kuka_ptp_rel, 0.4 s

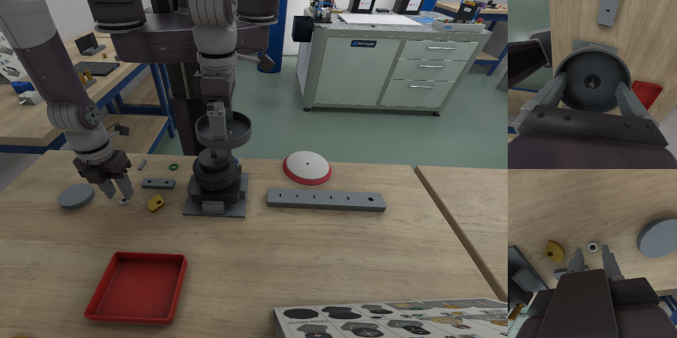R joints 15 46 41 90 7 2 -2, 374 -271 43, 0 1 -100, -34 -94 -1, 36. L joints -28 27 30 90 0 32 -82, 417 1 218, 0 0 -100, 94 -34 0, 92. Torso joints 881. Base. Camera 851 -71 499, -69 23 -68, 30 95 2

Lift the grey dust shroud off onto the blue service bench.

R: PTP_REL {A1 -1.86, A2 -9.67, A3 -1.58, A4 7.87, A5 -2.73, A6 3.20, A7 1.57}
L: PTP_REL {A1 10.05, A2 -2.34, A3 1.90, A4 3.46, A5 0.51, A6 -3.00, A7 -10.57}
L: GRIP(94.0)
